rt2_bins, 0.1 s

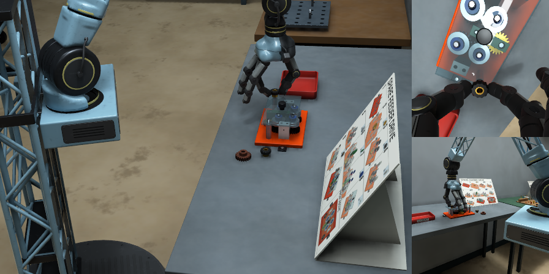R 642 34 94, 0 0 -100, -100 -4 0, 22, tips 0 -25 175, 30 95 176, 0 21 177, -30 95 175. Camera 207 -1664 949, 11 86 -50, 99 -15 -5

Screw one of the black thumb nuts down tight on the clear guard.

0 128 128 128 128 128 130 240 128 124 129 128 128 128 128 133 130 128 128 128
